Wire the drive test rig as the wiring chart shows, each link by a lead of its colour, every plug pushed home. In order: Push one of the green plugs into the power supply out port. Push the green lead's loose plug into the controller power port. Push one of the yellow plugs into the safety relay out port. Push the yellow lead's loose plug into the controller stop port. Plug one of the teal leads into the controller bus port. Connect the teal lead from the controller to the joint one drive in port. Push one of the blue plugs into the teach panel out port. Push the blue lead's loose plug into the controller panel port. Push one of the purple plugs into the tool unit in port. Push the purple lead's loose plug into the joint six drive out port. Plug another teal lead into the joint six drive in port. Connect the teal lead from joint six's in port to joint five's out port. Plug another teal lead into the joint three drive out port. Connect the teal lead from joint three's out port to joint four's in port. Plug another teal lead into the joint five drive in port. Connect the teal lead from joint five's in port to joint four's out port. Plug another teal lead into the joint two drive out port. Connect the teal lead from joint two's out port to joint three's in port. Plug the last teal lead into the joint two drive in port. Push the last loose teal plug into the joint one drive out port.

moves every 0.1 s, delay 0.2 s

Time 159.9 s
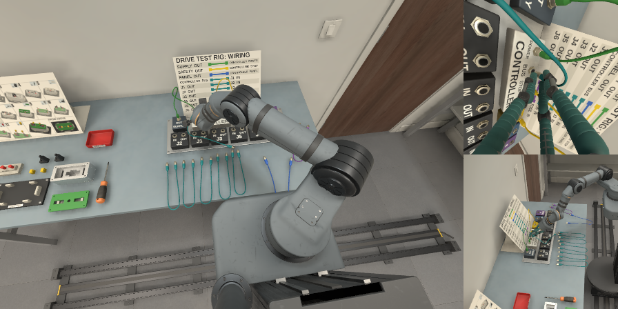C562 R466703417488571569410463523017e507606342 E492562

R501502500501499503500
R502504499502499504500
R502504498502499503500
R500504499
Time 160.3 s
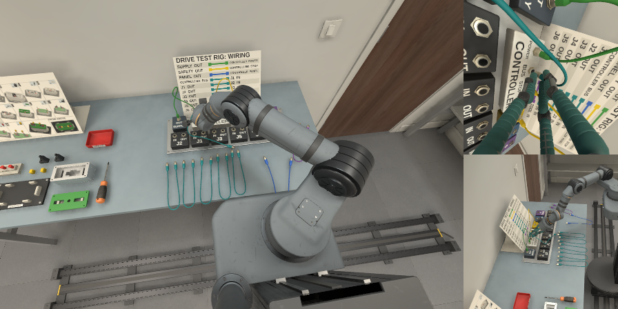C562 R467703417487571570410462522017e508607342 E492562

R499505500
R499506500
R501507499
R501509499499500500500
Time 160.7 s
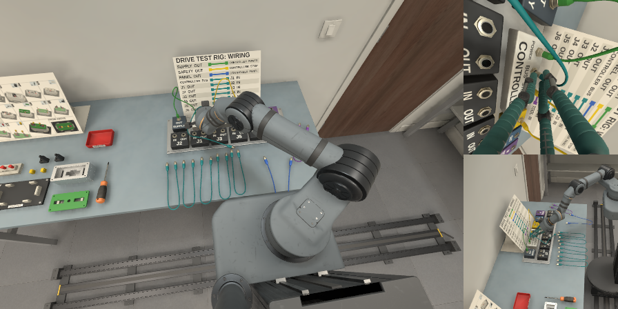C562 R467705417485569571411459521017e510610340 E492562

R502513498498500499500
R503516498
Re499508500
hold
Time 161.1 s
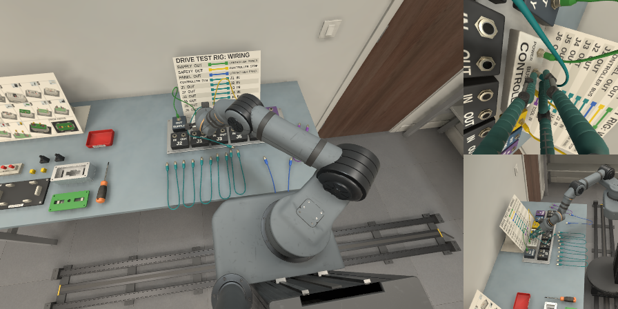C562 R467706418485568572411459520017e509612341 E492562

R501506499
R500503500498501500500
R500502500
hold
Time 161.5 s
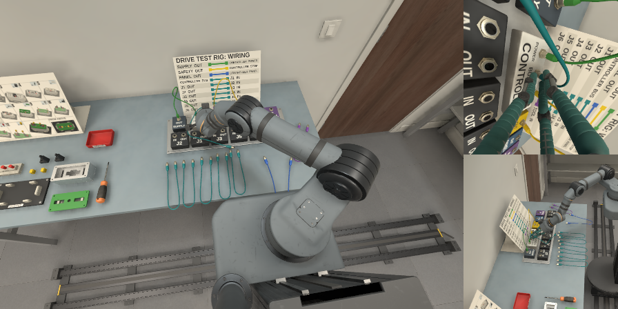C562 R467708417485568571411459520017e509613341 E492562

hold
hold
hold
hold
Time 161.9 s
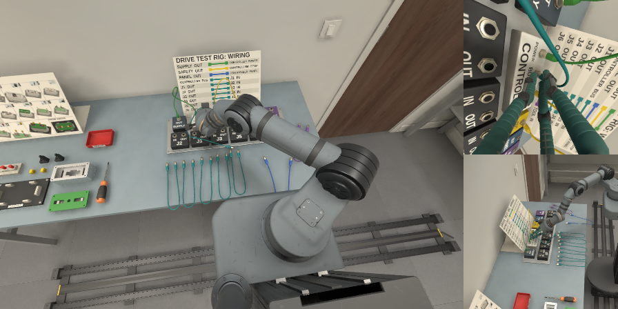C562 R467707417485569571411459521017e509613341 E492562

R500501500
R500500500499500500511
hold
hold
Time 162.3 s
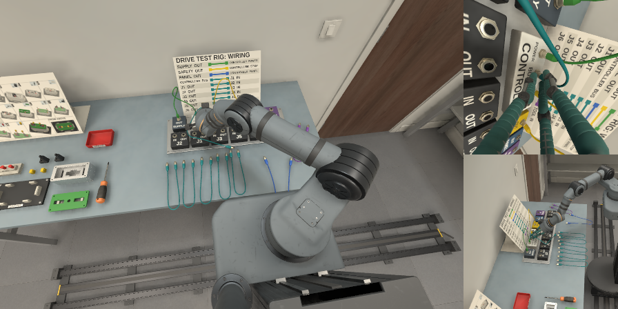C562 R467707417485569571411459521017e509613341 E492562

hold
R500500499500499501497
R502494493498497503500
R505487487495493505500
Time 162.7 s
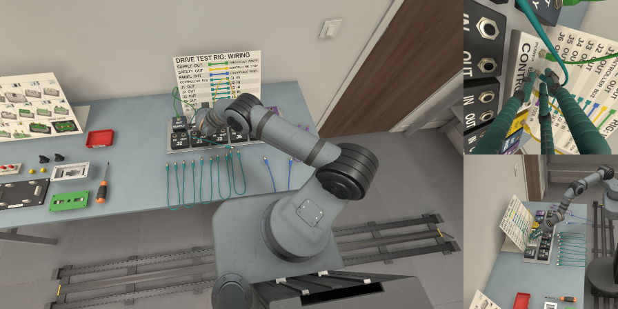C562 R467707417485569571411459521027e509612341 E492562

R508480481491488507500
R509476478488485509500
R510475478484481509500
R511476478481478508500
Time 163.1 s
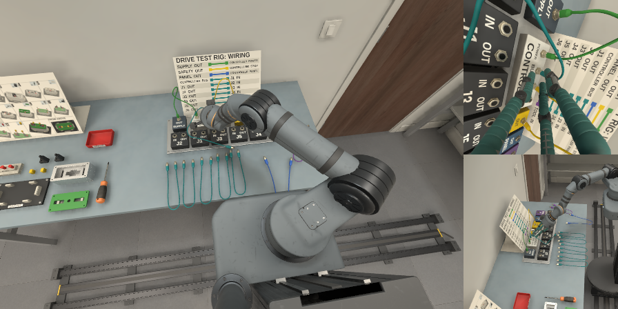C562 R469701410470574561413453514025e519606338 E492562

R512478479479477505500
R512481478478477500500
R512487477478478494500
R513495476480479488500
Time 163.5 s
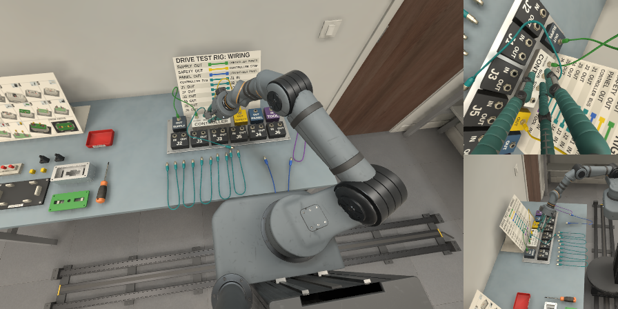C562 R474691401450582526415448500025e535594342 E492562

R514501475484480481500e471484532
R514506474489481477500
R513510474494483473500
R513511477499485471500
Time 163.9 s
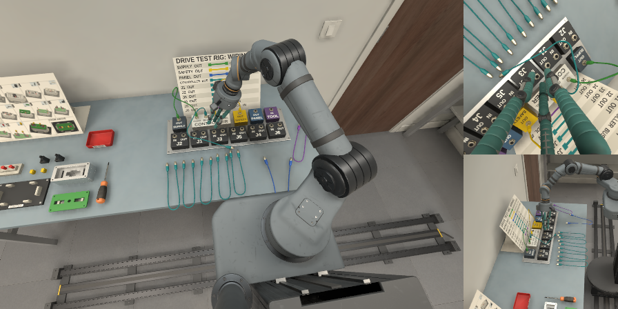C562 R480690390466593489408465485025e531585357 E492562

R511512479504485470500
R509515480508486471500
R507518482513487472500
R506520485516487474500
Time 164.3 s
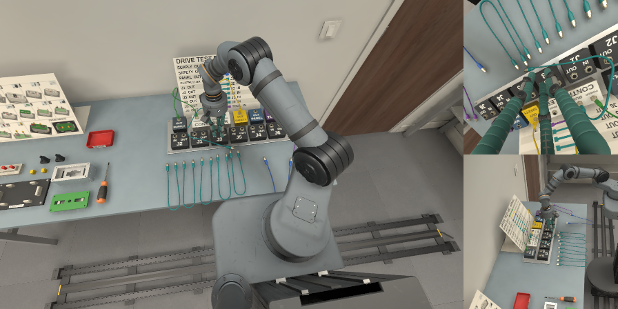C562 R485696380509599487407504464025e511583357 E492562

R506522488518486478500
R505523492518486482500
R505521495516488486500e473534471
R503518498514491490500
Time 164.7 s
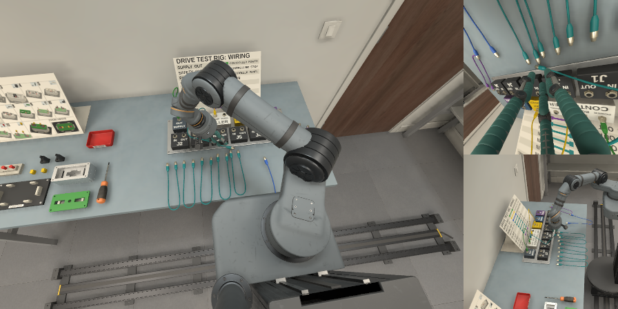C562 R489705374543589515424544453025e491591346 E492562

R502513500510493494500
R501509501506495496500
R501505500
hold
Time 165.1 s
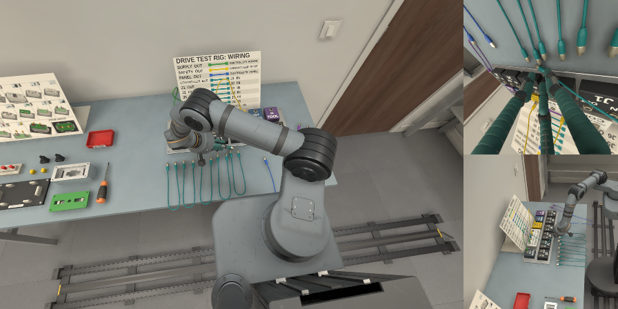C562 R490711374551578535437562454025e481603336 E492562

R500500500
hold
hold
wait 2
R500500499
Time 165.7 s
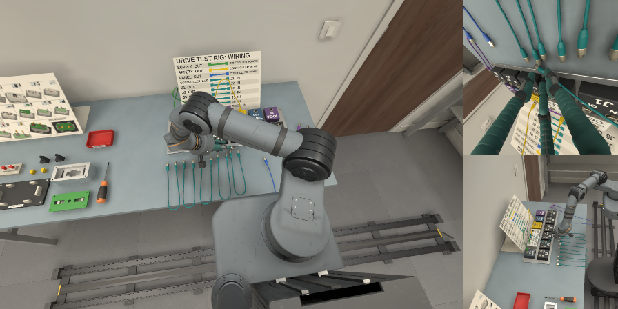C562 R490712373552577537438563454025e480604335 E492562

hold
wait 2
R504506501501498501500
R509511501501497503500
R513512502501497503500
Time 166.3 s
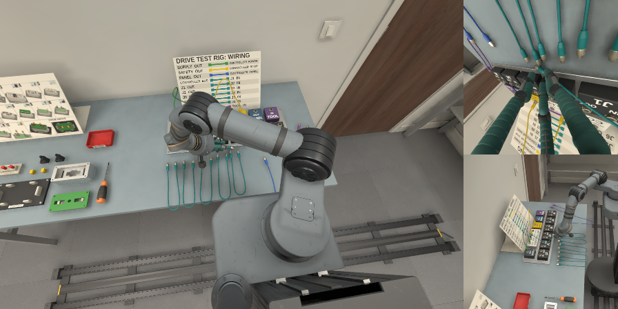C562 R490712373552577537438563454025e480604335 E492562

R513510503501496503500
R510508503
R506506503
R502505503
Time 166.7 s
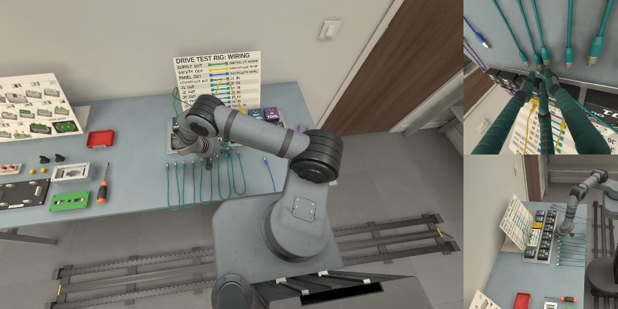C562 R494717374546579541438562452025e485606334 E492562

R500505503500500500475
R498504502
R499503503
R500502502
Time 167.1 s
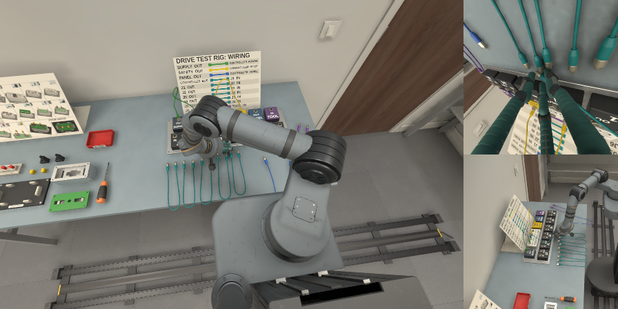C562 R496719375546579541438561451023e486608335 E492562

hold
hold
R498493498498500504500
R494483496496500508500
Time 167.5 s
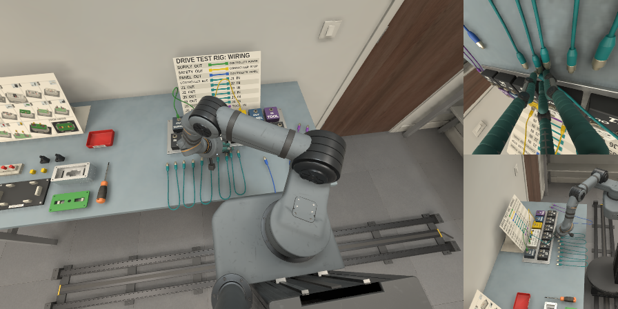C562 R496720376546579541438561451017e486608335 E492562

R488475496492500513500
R482472496490499518500
R474472498489500524500
R467473500488500528500
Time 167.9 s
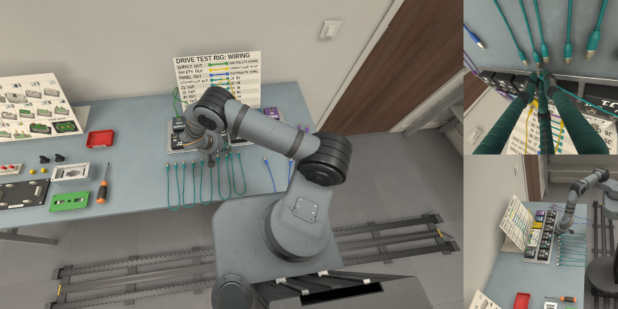C562 R493713374536586537432551448017e492598335 E492562

R464476505490500530500
R463480511494501532500
R464487519499501533500
R466493525503501532500
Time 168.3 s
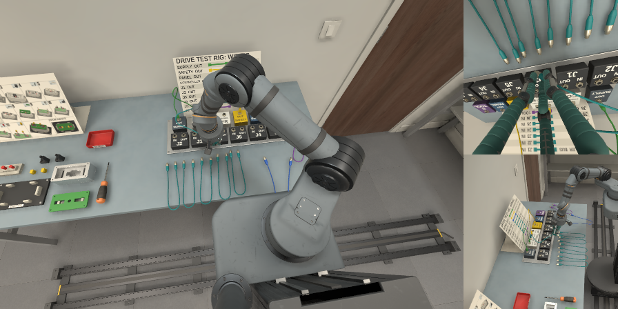C562 R479702374499597523419513442017e506580339 E492562

R469501527506500530500
R472507526507499528500
R479509521507499523500
R484509515506499517500
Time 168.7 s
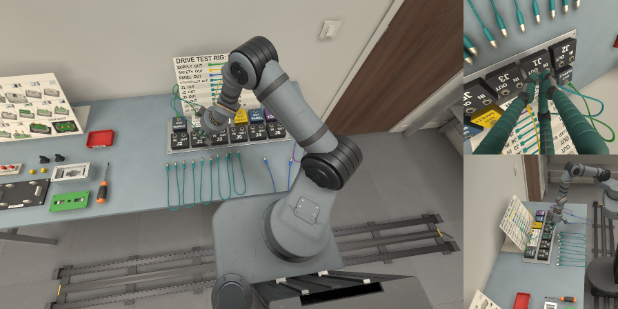C562 R465698384455586526422476442017e513580349 E492562

R488508509504499511500
R493507505503500507500
hold
hold
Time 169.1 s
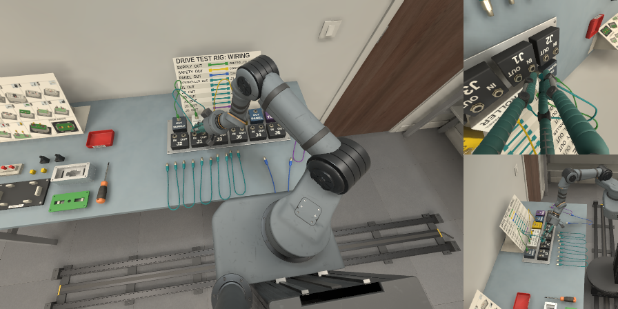C562 R457702391434568531431461439017e517594355 E492562

hold
hold
hold
hold
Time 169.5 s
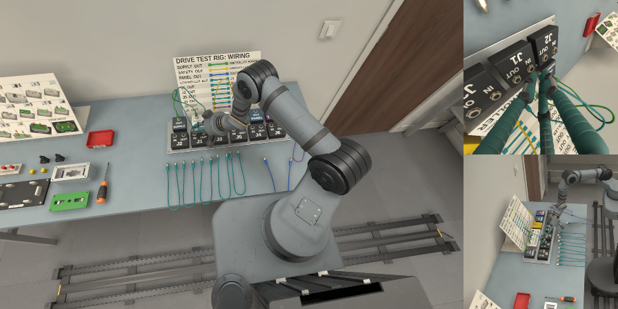C562 R456703391432566532432460438017e517597355 E492562

hold
hold
R499503499500499501500
R499506498501499502500
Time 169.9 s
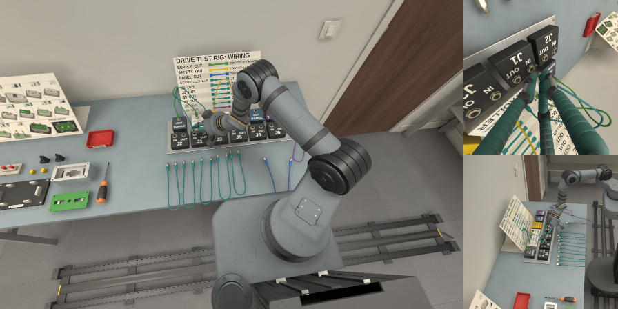C562 R456703391432566532432460438017e517597355 E492562

R499506499
R500505500
R500505500
R500505500
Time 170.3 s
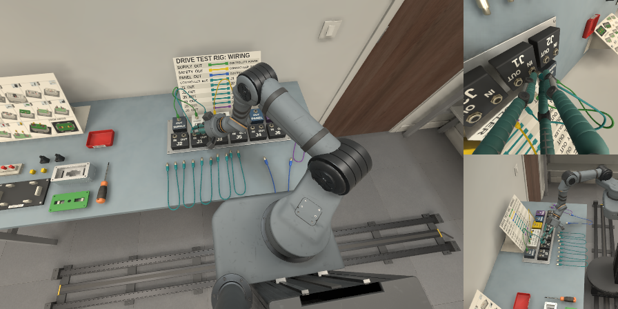C562 R456705391431565532433460437017e517600355 E492562

R501503499499500496500
R501503499497500492500
R502503499496500490500
R503503498496500490500
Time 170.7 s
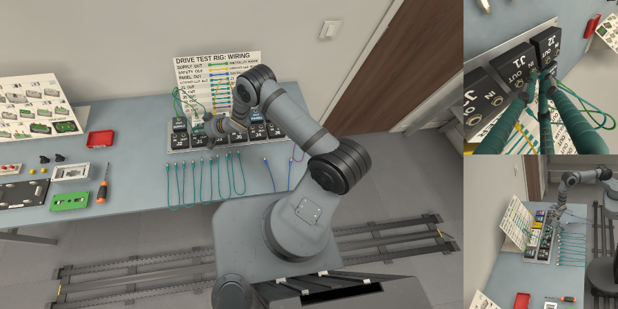C562 R456706391432566532433461437017e516600356 E492562

R503506498
R503509497498501497500
R504513497
R503516497498500497500
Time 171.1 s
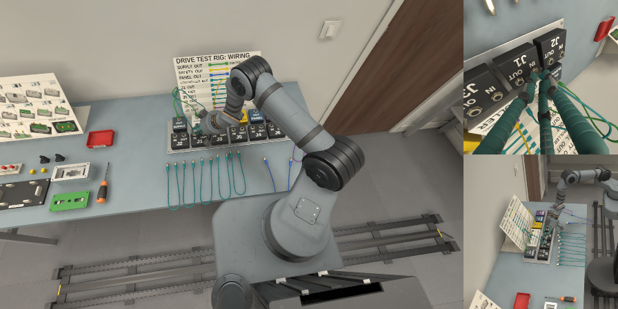C562 R456706391440574529429466438017e513595356 E492562

R502514497
hold
R500508499
R499506500498500498500
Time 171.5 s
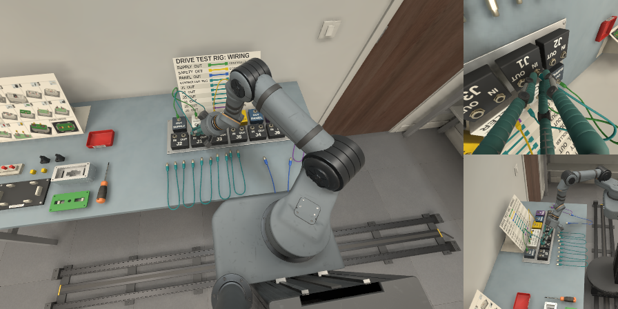C562 R456707391440574529429467439017e512596356 E492562

R499505500
hold
hold
R499503500
